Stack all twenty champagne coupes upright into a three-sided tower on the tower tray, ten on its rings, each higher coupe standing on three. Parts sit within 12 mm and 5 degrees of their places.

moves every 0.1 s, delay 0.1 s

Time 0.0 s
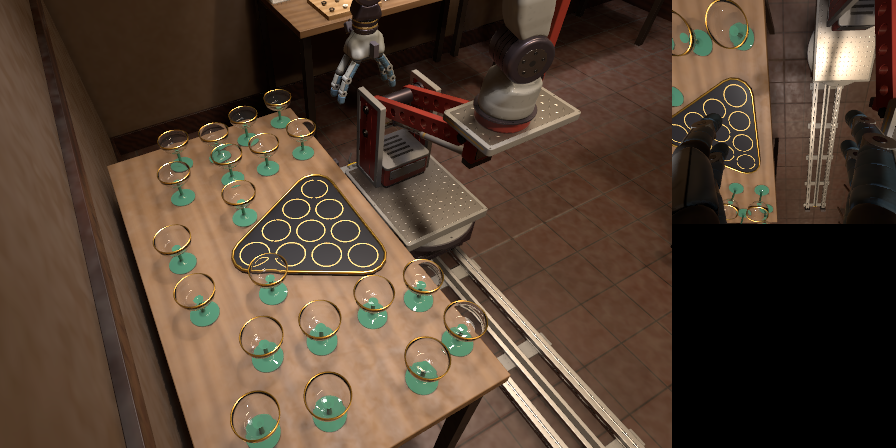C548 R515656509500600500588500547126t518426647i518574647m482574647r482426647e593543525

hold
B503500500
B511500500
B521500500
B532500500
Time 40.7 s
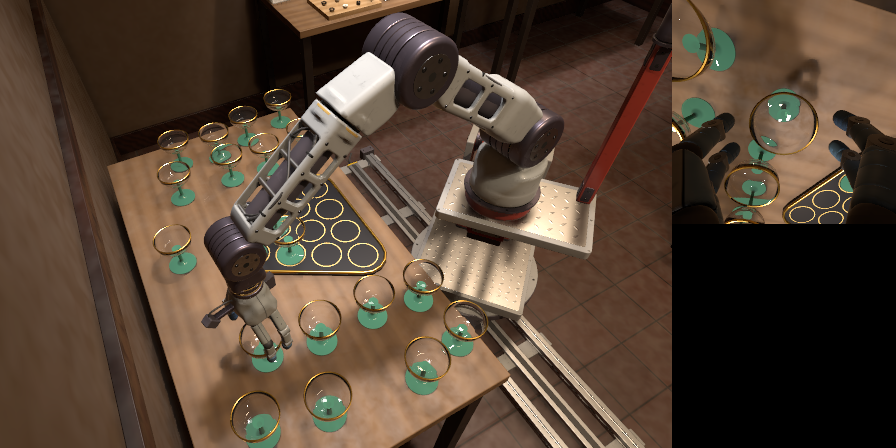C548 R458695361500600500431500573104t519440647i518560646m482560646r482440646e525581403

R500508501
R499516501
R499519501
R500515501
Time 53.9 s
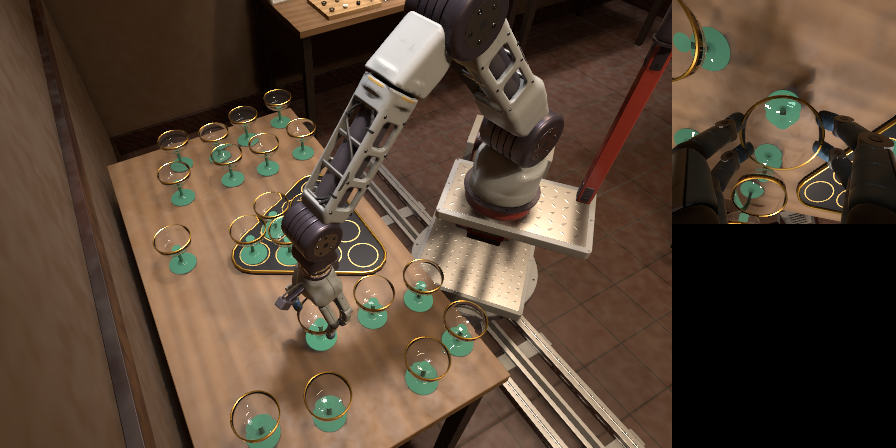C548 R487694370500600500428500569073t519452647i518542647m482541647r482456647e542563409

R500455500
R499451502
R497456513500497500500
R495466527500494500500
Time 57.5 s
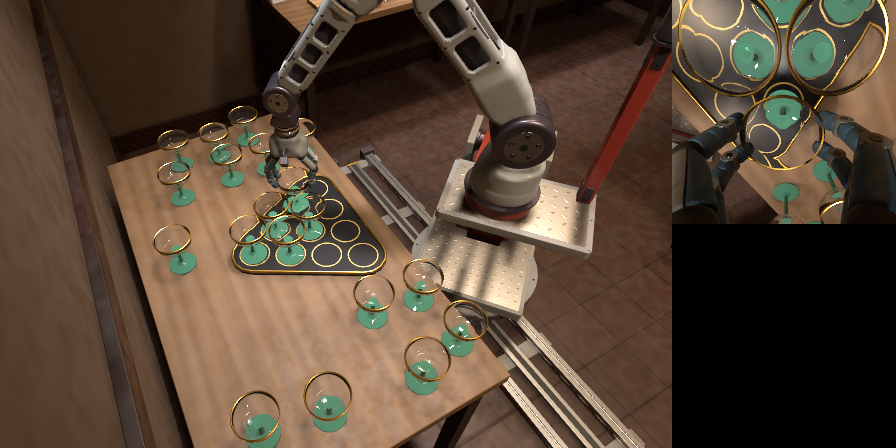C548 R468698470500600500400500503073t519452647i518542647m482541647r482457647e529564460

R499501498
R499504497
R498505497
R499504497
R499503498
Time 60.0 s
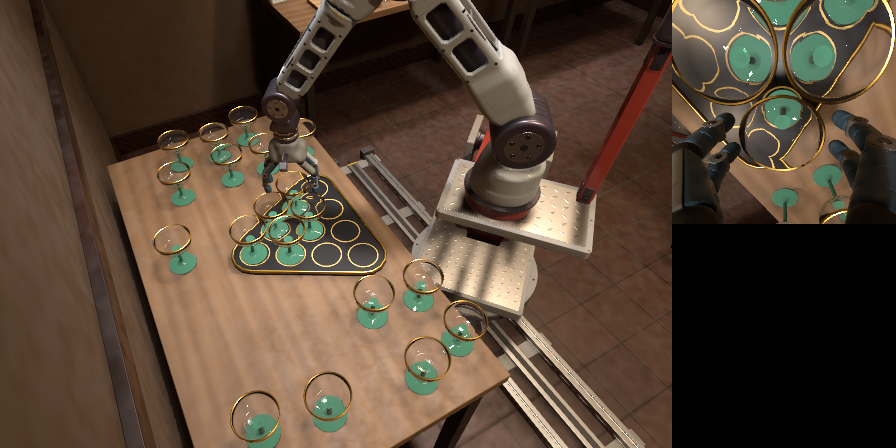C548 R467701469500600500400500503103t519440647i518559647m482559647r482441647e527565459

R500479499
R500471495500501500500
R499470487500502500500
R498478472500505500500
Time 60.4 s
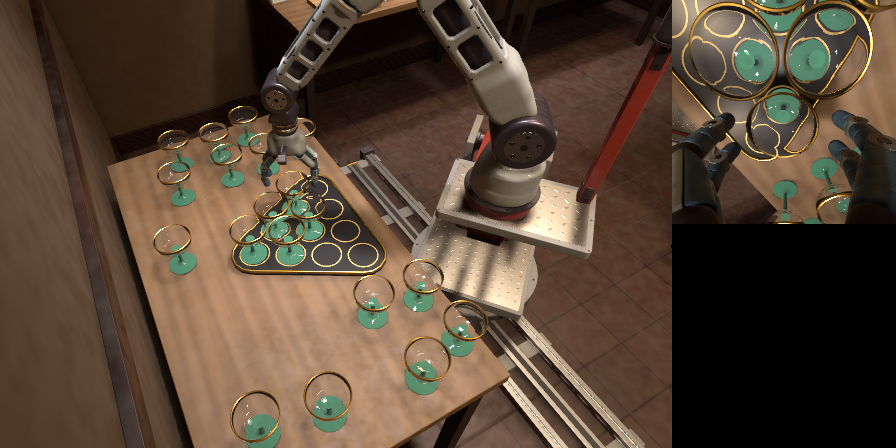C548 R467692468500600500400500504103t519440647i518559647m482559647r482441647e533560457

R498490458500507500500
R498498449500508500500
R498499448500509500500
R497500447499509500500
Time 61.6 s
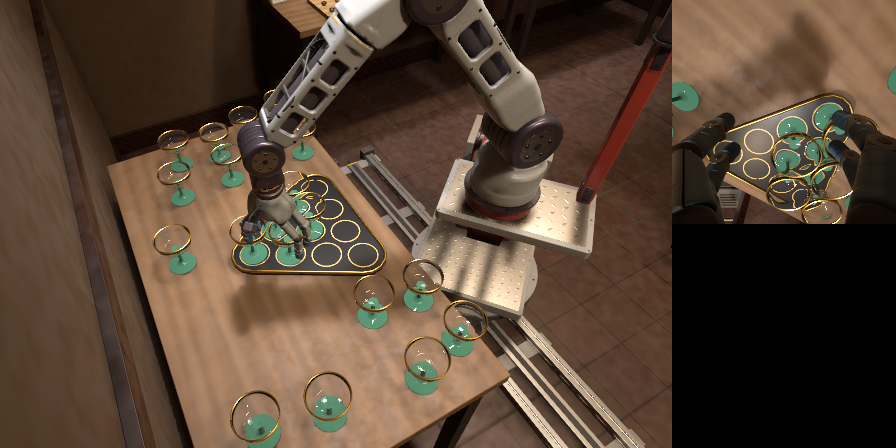C548 R464687407500600500408500539103t519440647i518559647m482559647r482441647e532563428

R497500447500509500500
R498500448500509500500
R498501448499508500500
R497500448499508500500
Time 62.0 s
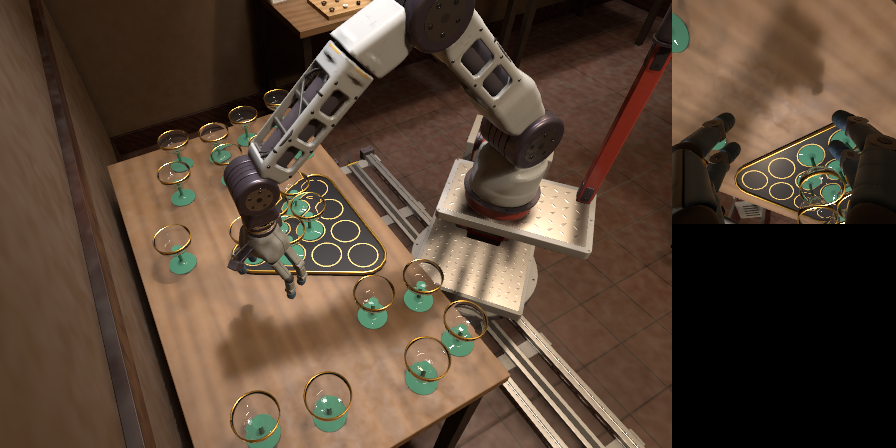C548 R462687382500600501415500553103t519440647i518559647m482559647r482441647e530569414

R497500448500509500500
R497500448500509500500
R497500447499509500500
R497500447499509500500
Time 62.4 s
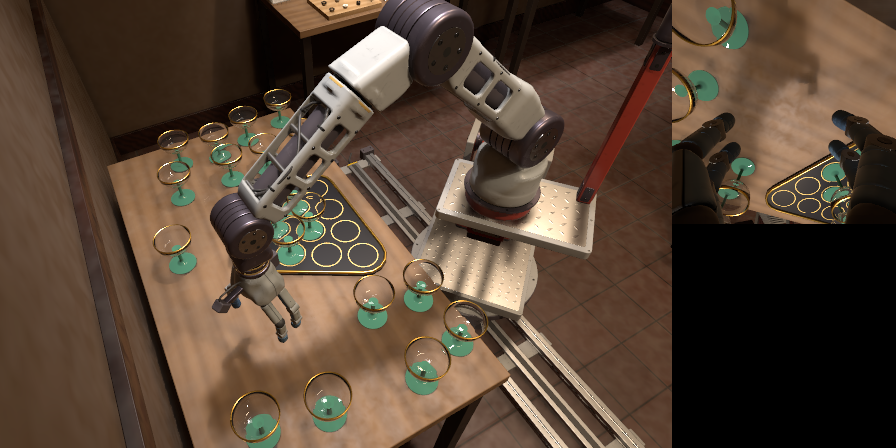C548 R461687359501600501423500563103t519440647i518559647m482559647r482441647e528577402

R497500447500509501500
R497501447500509501500
R497501448499509500500
R497506453499508500500
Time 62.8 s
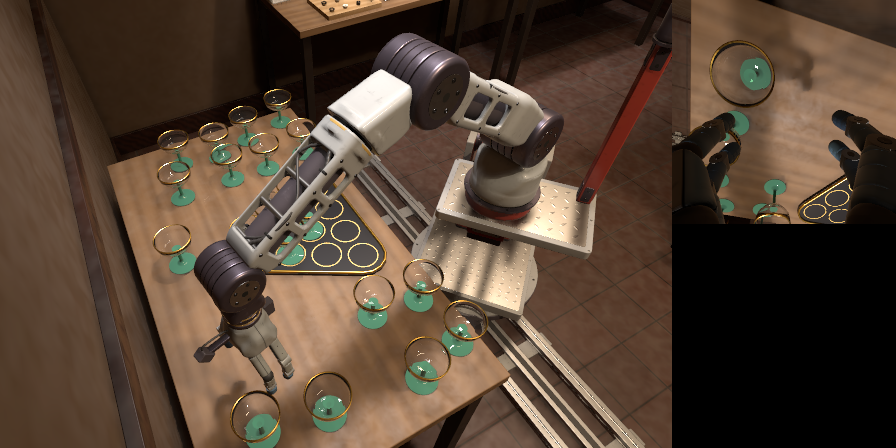C548 R460687339500600501431499572103t519440647i518559647m482559647r482441647e527586393

R498513461499506500500
R499518476500504500500
R499519490
R500513497
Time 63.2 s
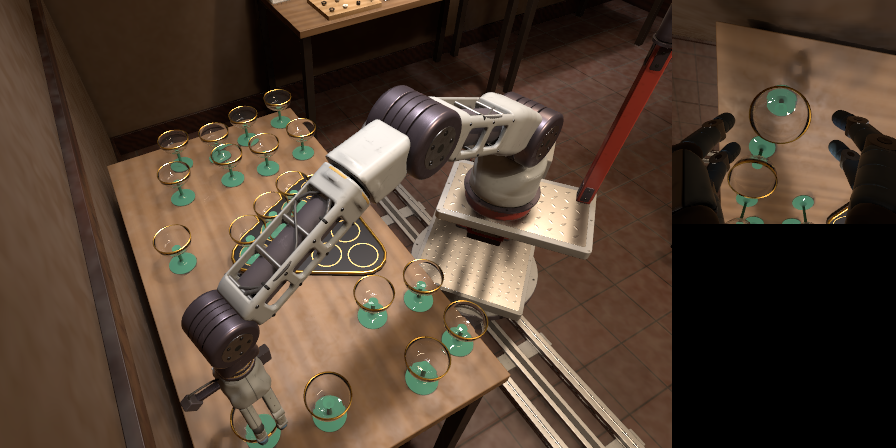C548 R459692323501600501438500578103t519440647i518559647m482559647r482441647e525599383

R500505499
hold
hold
R500508500
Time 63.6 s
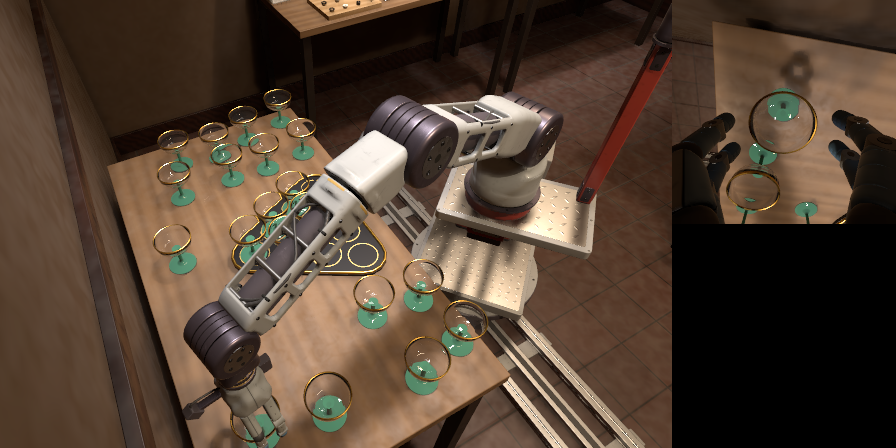C548 R459695322500600500438500579103t519440647i518559647m482559647r482441647e524601383

R499516500
R499519500
R500515500
R500509500
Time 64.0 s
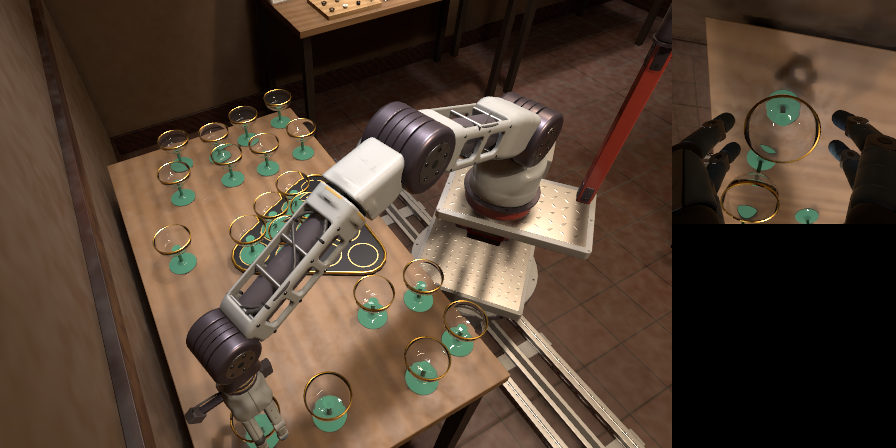C548 R459700322500600500438500579103t519440647i518559647m482559647r482441647e524604382

R500503500
hold
Rt500503500i500499500m500499500r500501500
Rt500506500i500496500m500496500r500504500
Rt500509500i500492500m500492500r500508500
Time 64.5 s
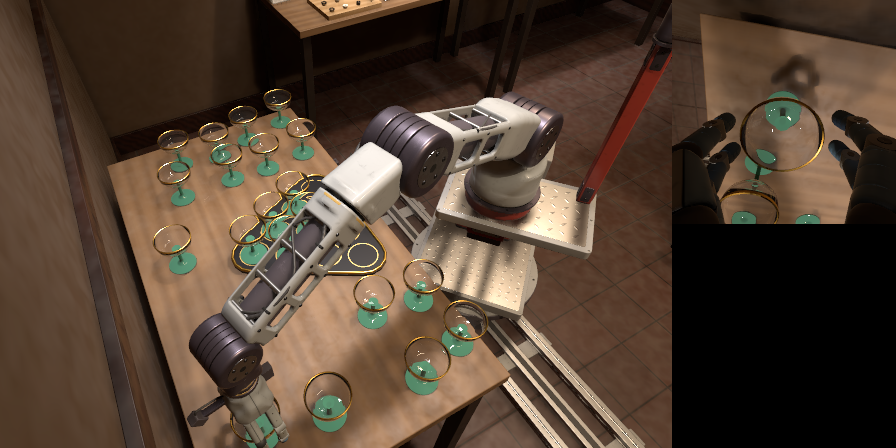C548 R459703322500600500438500579099t519443647i518558647m482558647r482442647e523605381

Rt500510500i500490500m500490500r500510500
Ri500489500m500489500r500511500
Rt500505500i500489500m500489500r500511500
Rt500504500i500495500m500496500r500505500
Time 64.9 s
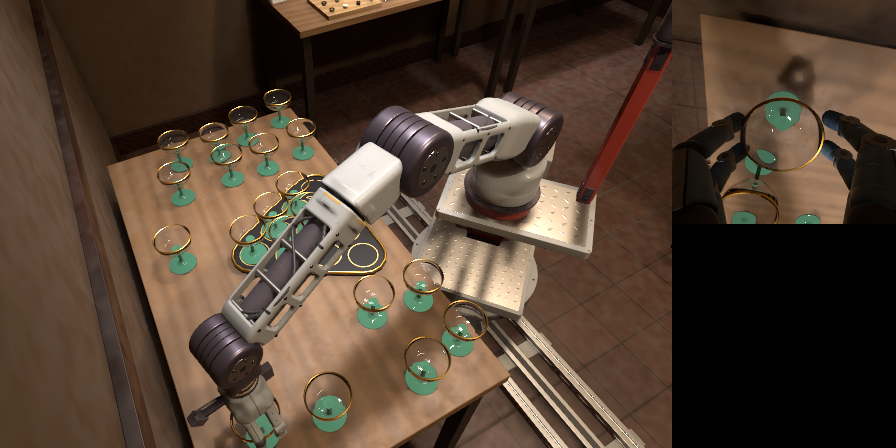C548 R459703322500600500438500579078t519453647i518547647m482547647r482453647e523605381

Rt500505500i500495500m500495500r500499500
Rt500495500i500498500m500498500r500502500
Rt500499500i500493500m500493500r500508500
Rt500504500i500488499m500488499r500514499
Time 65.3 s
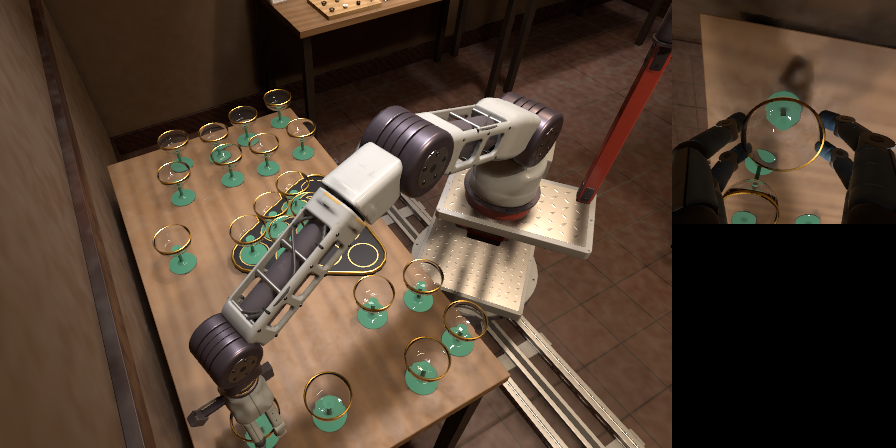C548 R459703322500600500438500579075t519452647i518543647m482543647r482454647e523605381

Rt500508499i500485498m500486498r500516498
hold
hold
Rt500505500
Ri500488499
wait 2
R500494500
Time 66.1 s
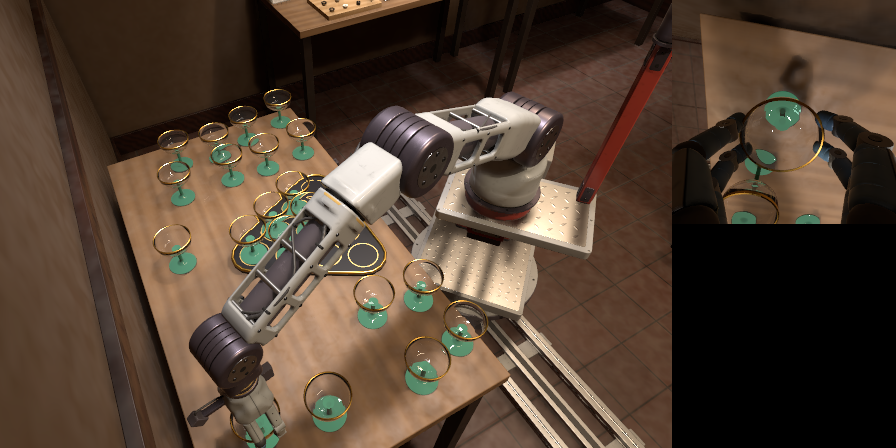C548 R459703322500600500438500579071t519454646i518541647m482541646r482455646e523605381

R500488500
R500482500
R500477500
R500469500
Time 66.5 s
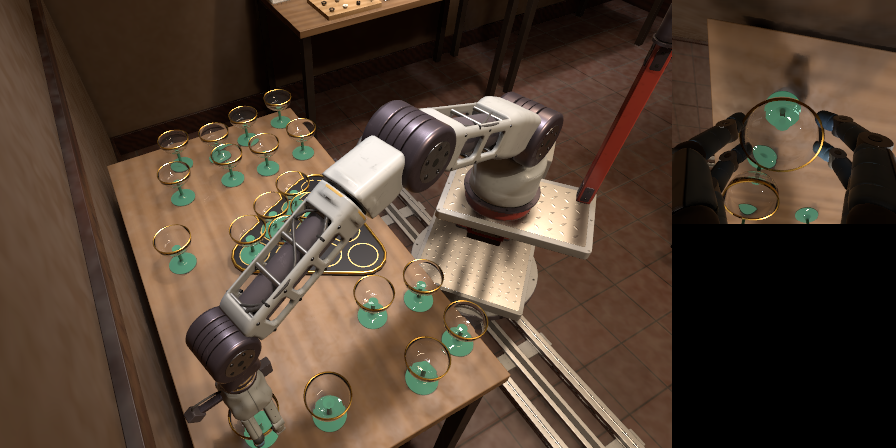C548 R459696322500600500438500579071t519454646i518541647m482541646r482455646e524602382

R500463500
R500455500
R501452502
R503455512
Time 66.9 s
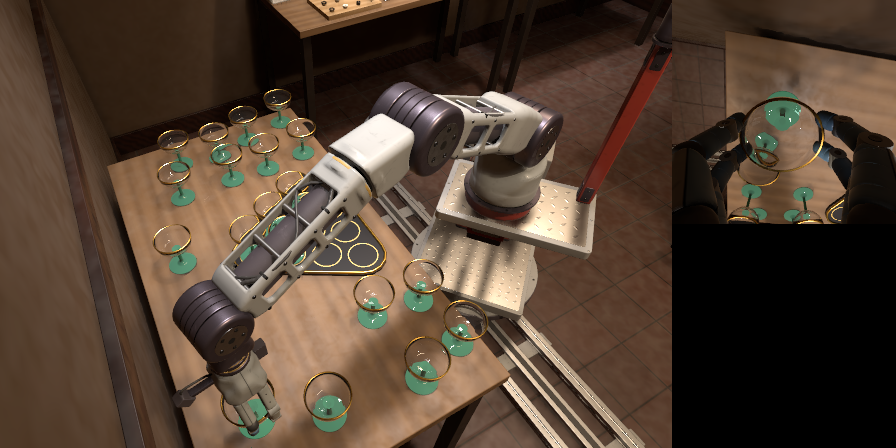C548 R459680322500600500438500579071t519454646i518541647m482541646r482455646e526597384

R505465523500501500500
R508479535
R510493543500502500500
R511499546
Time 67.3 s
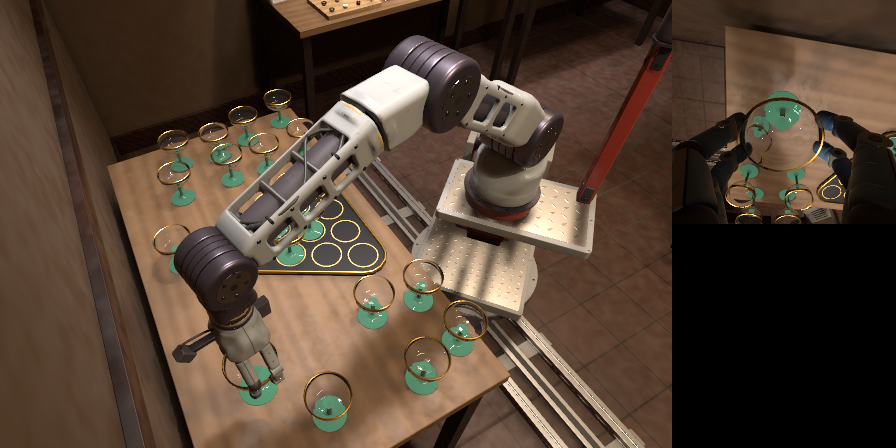C548 R462668336500600500439500580071t519454646i518541647m482541646r482455646e532579395

R512500546500502500500
R511500546
R511500546500501499500
R511500546501502499500
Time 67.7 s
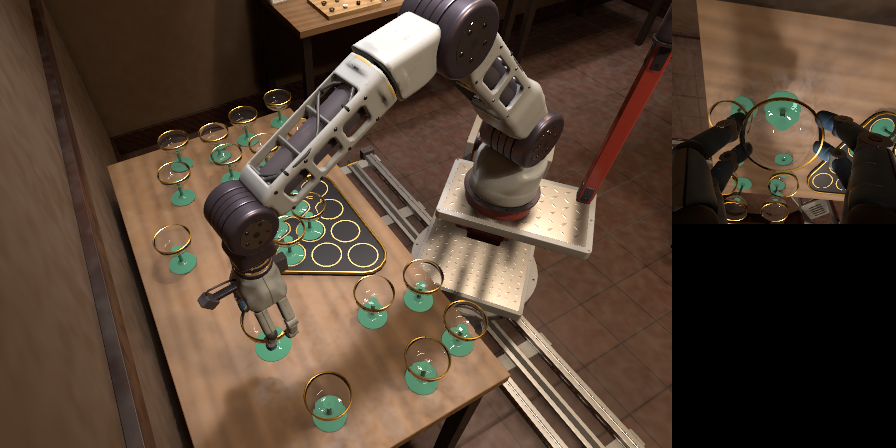C548 R467668356500600499441501581071t519454646i518541647m482541646r482455646e537567407

R510499546501502500500
R510499545
R511500546500501500500
R511500546500502500500
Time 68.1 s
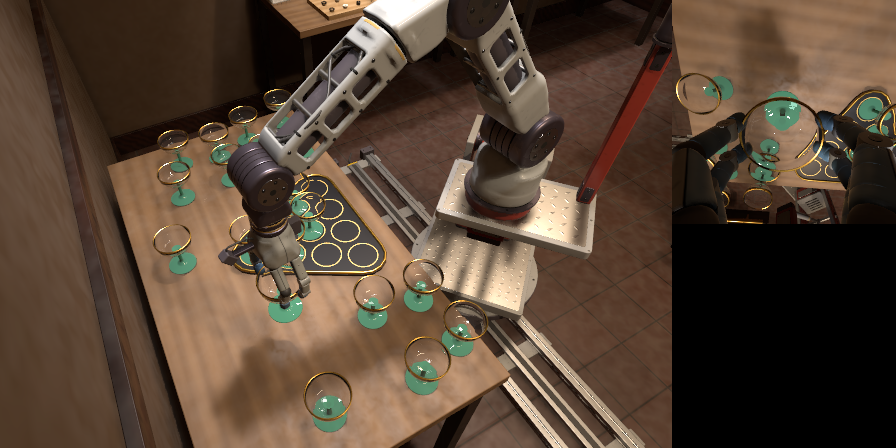C548 R471668373500600500443500582071t519454646i518541647m482541646r482455646e541561415

R511499546
R511498545501502499500
R511498546
R510499546501502500500
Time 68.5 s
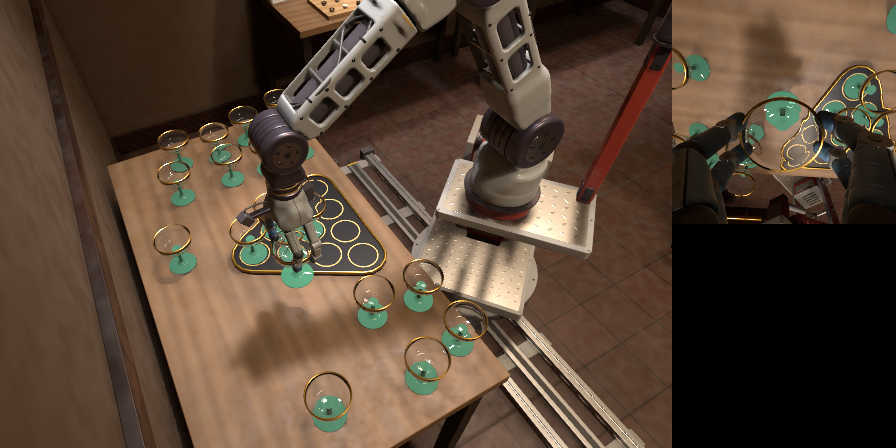C548 R476668393500600500445500584071t519454646i518541647m482541646r482455646e547554425

R510500546
R510500545500501500500
R511500546500502500500
R511500546
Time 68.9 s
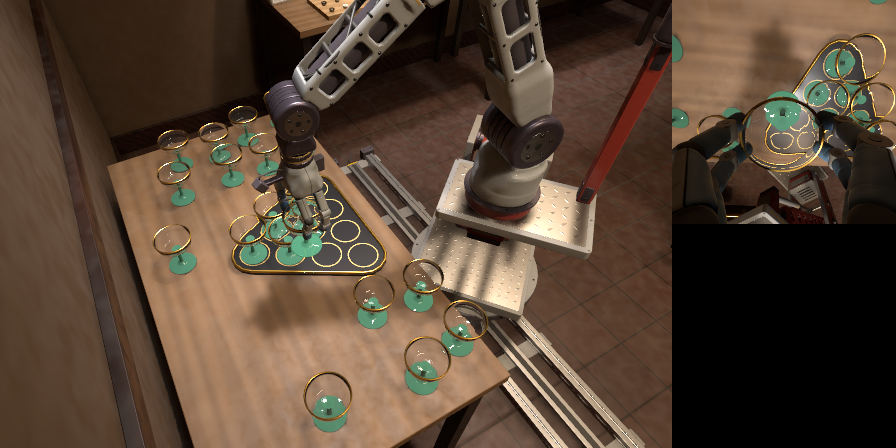C548 R480668412500600499447501585071t519454646i518541647m482541646r482455646e552550434

R511500546501501500500
R512499546501502499500
R512499546
R511500545500501500500
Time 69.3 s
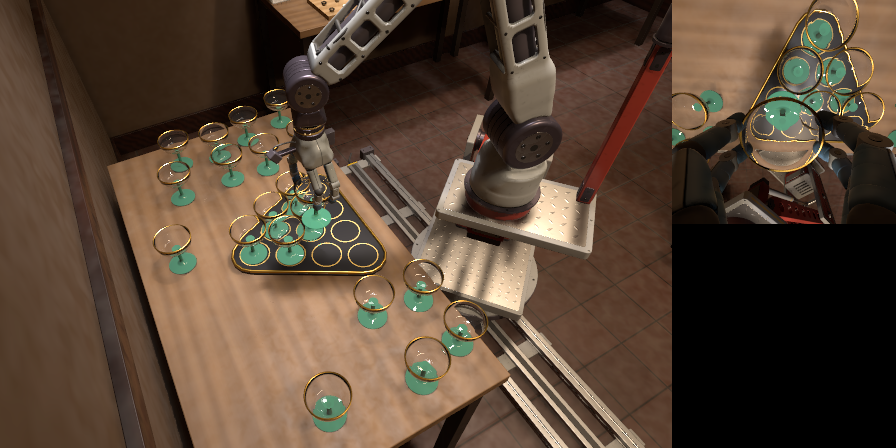C548 R485668432500600500449500586071t519454646i518541647m482541646r482455646e558547442

R510500545500501500500
R511499545501502500500
R511500546501502500500
R511501546
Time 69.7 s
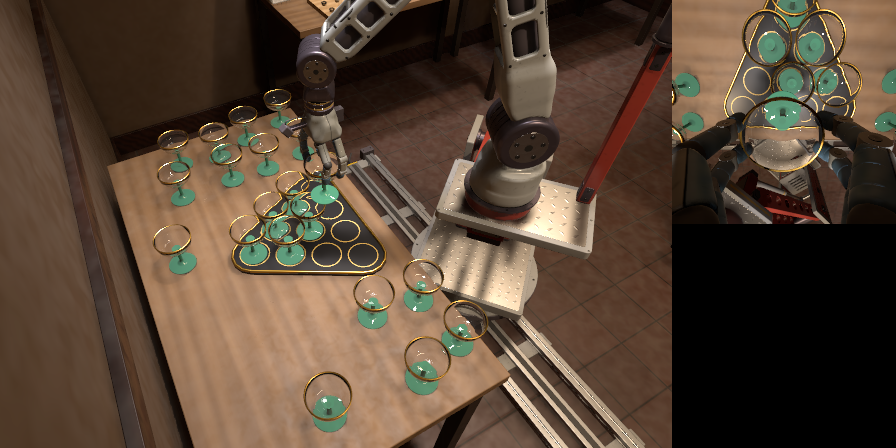C548 R490668452500600499451501587071t519454646i518541647m482541646r482455646e562545449

R510503543501501500500
R508513533501502500500
R504525521
R500532510
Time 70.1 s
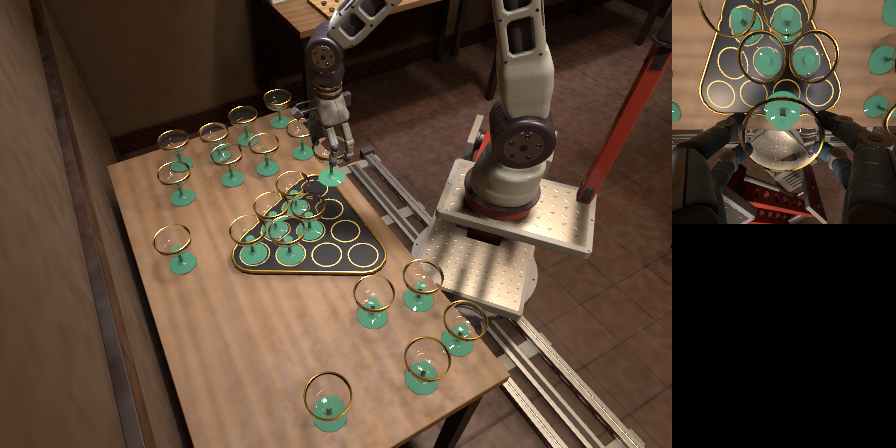C548 R493674469500600500453500588071t519454646i518541647m482541646r482455646e561546455

R499532502
R498533499
R498533499
R498531499
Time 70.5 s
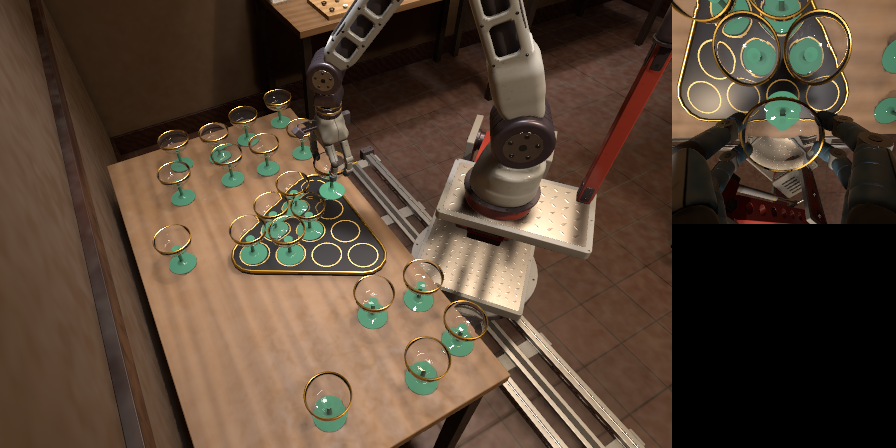C548 R493689469500600500453500588071t519454646i518541647m482541646r482455646e549551457

R498528499
R499522499
R500515499
R500507499
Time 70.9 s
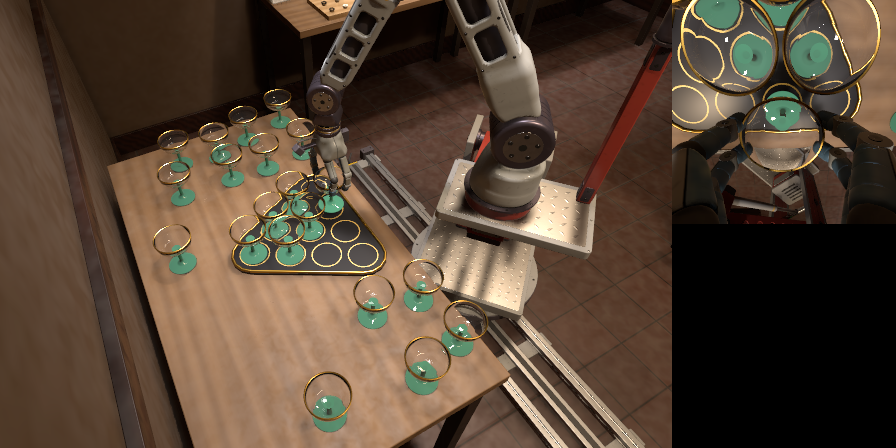C548 R492698469500600500453500588071t519454646i518541647m482541646r482455646e542555459

hold
hold
R498500500
R496502499
R496503499
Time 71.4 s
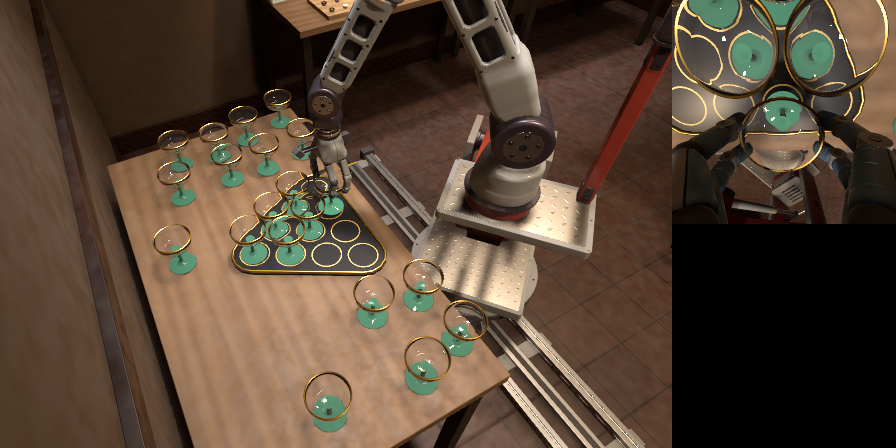C548 R492699469500600500453500588071t519454646i518541647m482541646r482455646e540556459

R497503499
R498503500
hold
R500501501
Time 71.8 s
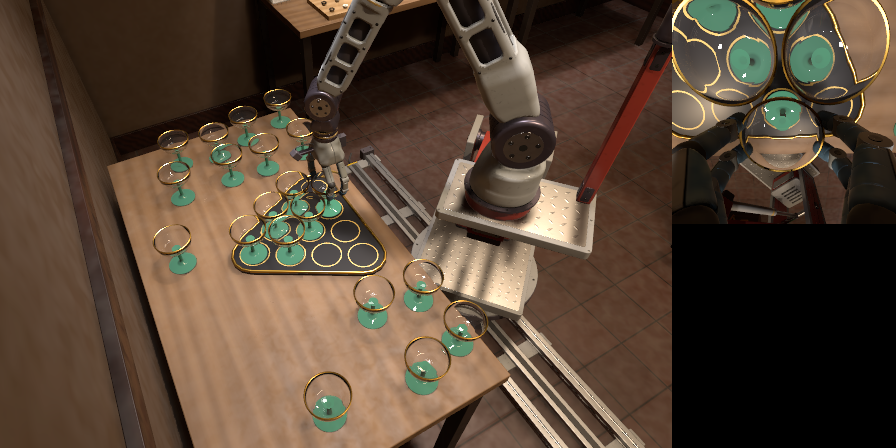C548 R490701468500600500453500588071t519454646i518541647m482541646r482455646e539557459

hold
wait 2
Rt500503500i500494500m500494500r500508500
Rt500501500i500499500m500499500r500500501
Rt500499500i500501500m500501500r500499500
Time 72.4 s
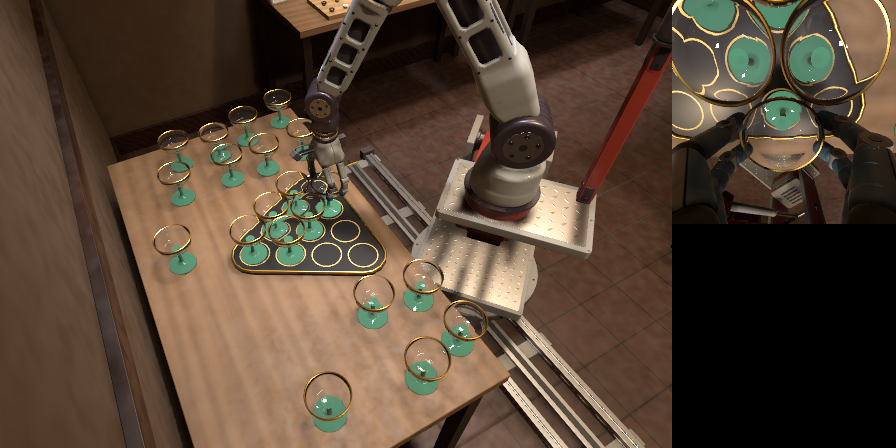C548 R490701468500600500453500588072t519454646i518542647m482542647r482455647e538557459

Rt500499500
Rt500499500i500501500m500501500r500500499
Rt500499500i500501500m500501500r500499500
Rt500495500i500505500m500505500r500495500
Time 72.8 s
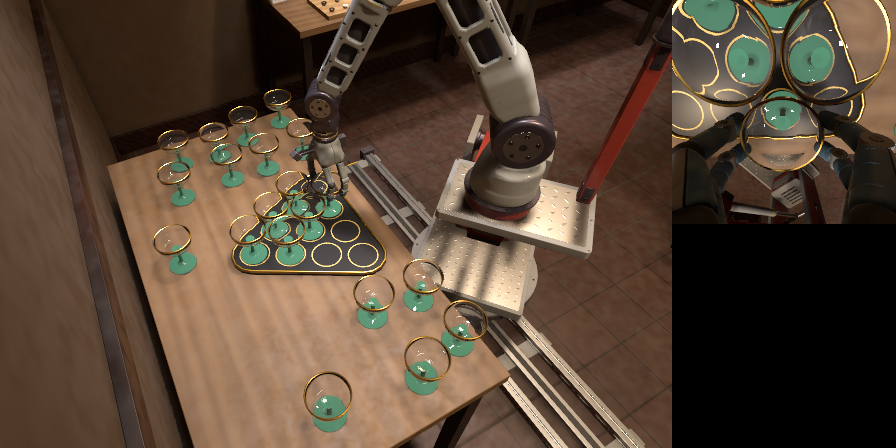C548 R490701468500600500453500588075t519452646i518543647m482543647r482453646e538557459

Rt500492500i500511500m500511500r500491500
Rt500490500i500513500m500513500r500490500
Rt500491500i500512500m500512500r500491500
Rt500495500r500495500
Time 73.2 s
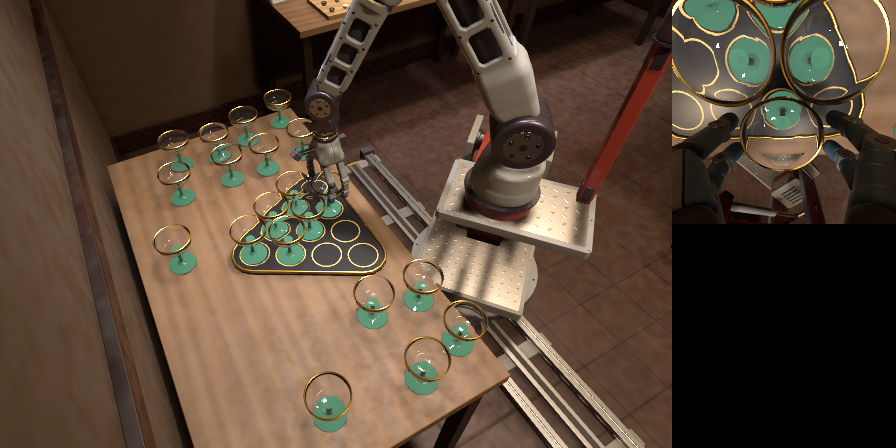C548 R490701468500600500453500588099t519441647i518556647m482556647r482442647e538557459

Rt500499500
hold
hold
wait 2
R500490500
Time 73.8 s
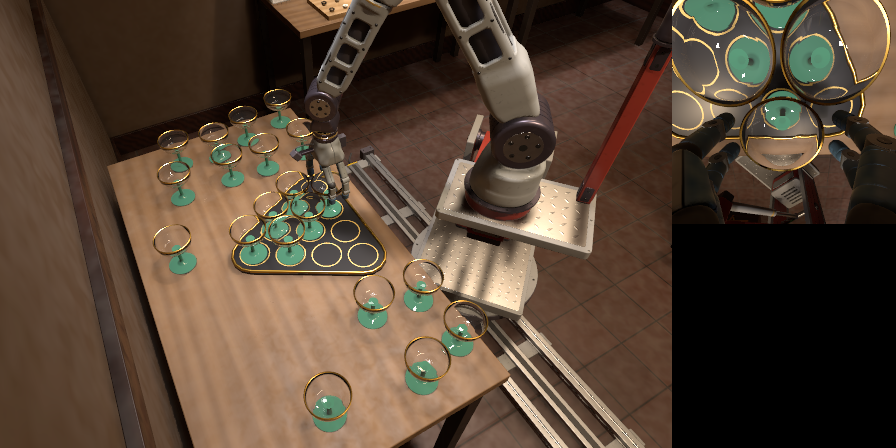C548 R490701468500600500453500588103t519440647i518560647m482560647r482440647e538557459

R500479499
R500471494500499500500
R500470486500498500500
R500479471500497500500
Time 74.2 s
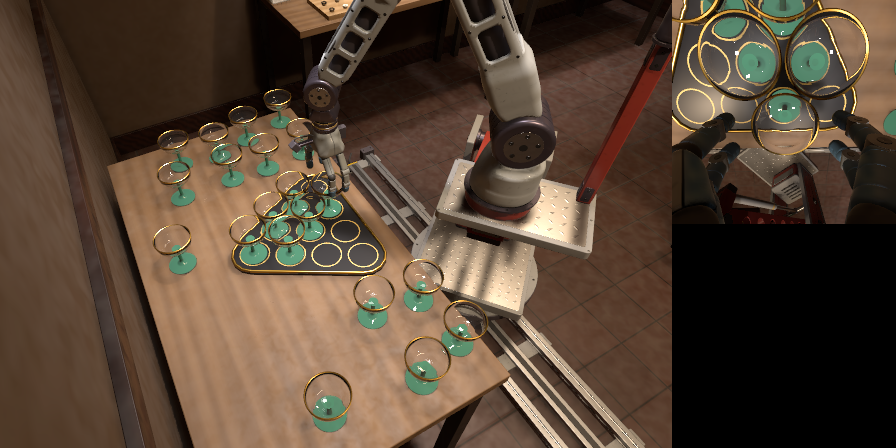C548 R491690466500600500452500588103t519440647i518560647m482560647r482440647e547552456

R500491456500495500500
R500498448500494499500
R500499446499494499500
R499500446499495500500
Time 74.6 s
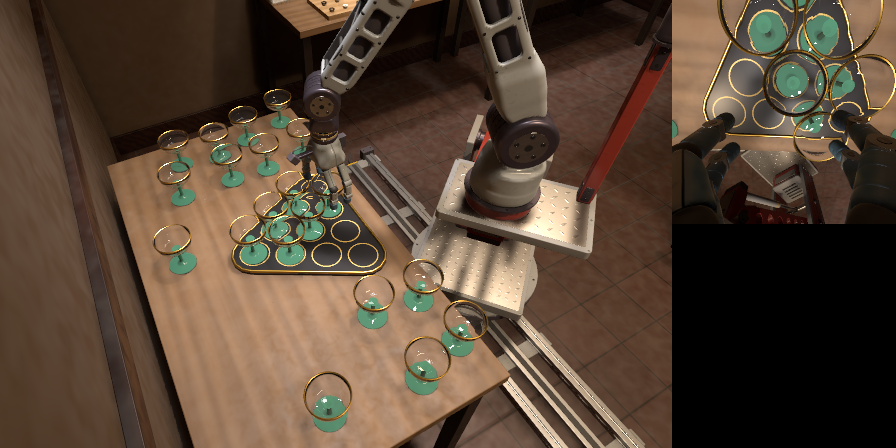C548 R490687445500600500445500583103t519440647i518560647m482560647r482440647e549551447

R500500446499495500500
R501500447499494500500
R501500447499494500500
R500501447500494500500
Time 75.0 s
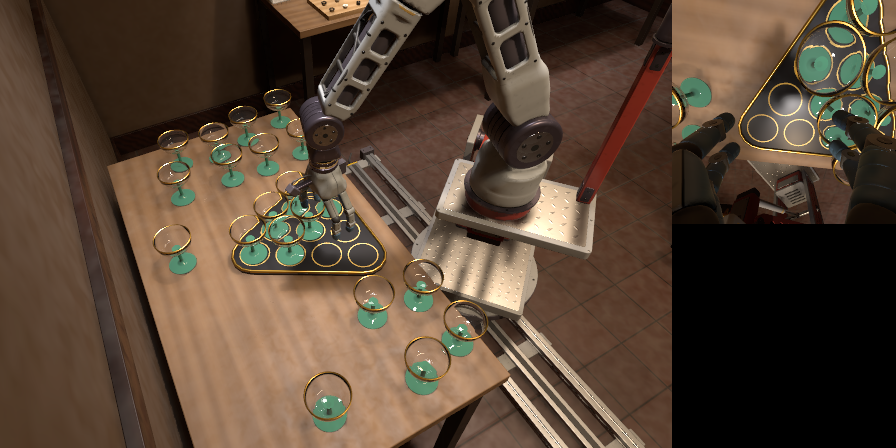C548 R491687425500600500439500579103t519440647i518560647m482560647r482440647e549551439

R500501447500494500500
R500501447499494500500
R500501447499494500500
R500500446499494500500
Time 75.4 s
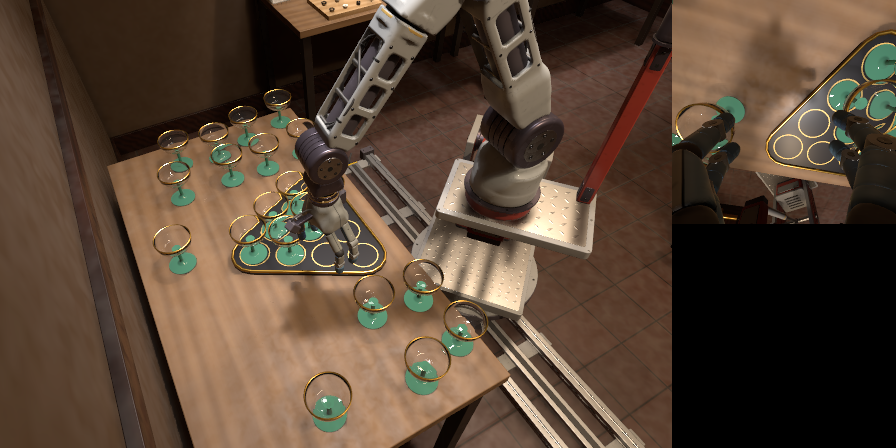C548 R491688402500600501432500574103t519440647i518560647m482560647r482440647e548553428

R500499446499494500500
R500500447499495500500
R500501448499495500500
R500500447499494500500
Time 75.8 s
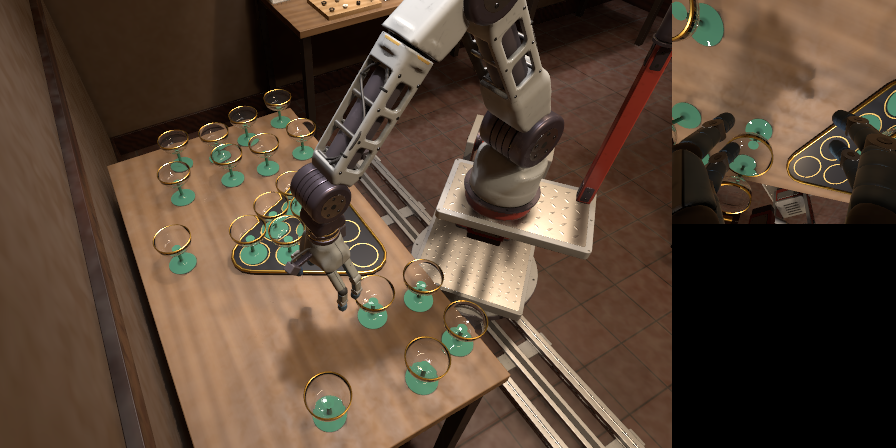C548 R491688376500600500426500567103t519440647i518560647m482560647r482440647e546558414

R500499447500494500500
R500499447500494500500
R500500447499494500500
R500501446499494500500
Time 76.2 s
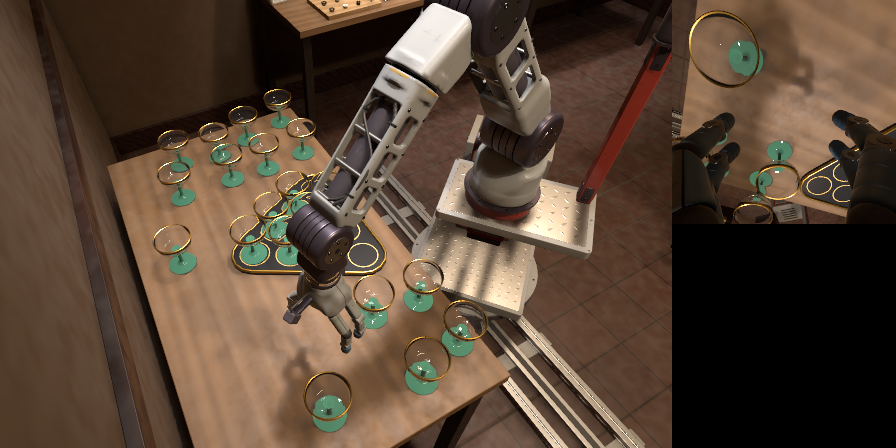C548 R491687356500600501421500561103t519440647i518560647m482560647r482440647e545563405

R500502447499494500500
R500506452499495500500
R500512460500496500500
R500517475
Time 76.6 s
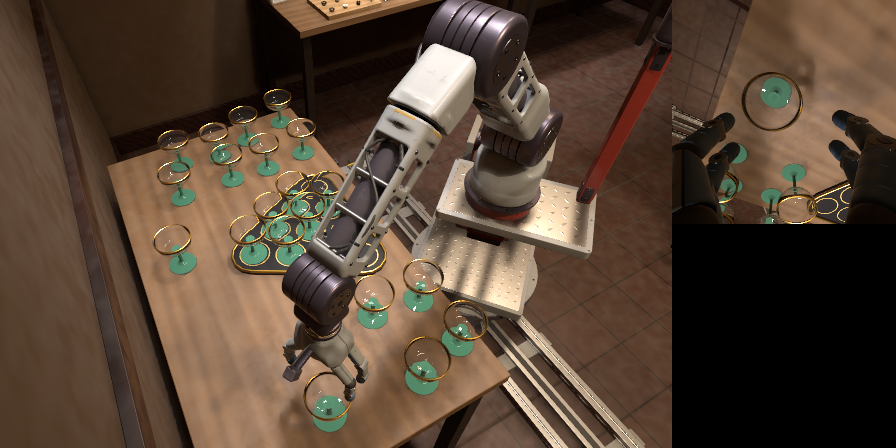C548 R491689335500600500416500554103t519440647i518560647m482560647r482440647e544571393

R500519489499499500500
R500512498
hold
hold
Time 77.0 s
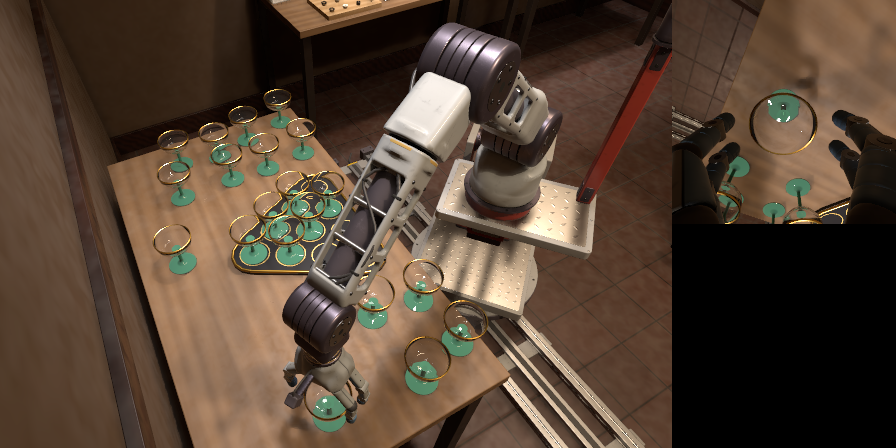C548 R491695330500600500415500553103t519440647i518560647m482560647r482440647e542577388

R500500500
R500501500
R500508501
R500516501
R500519501
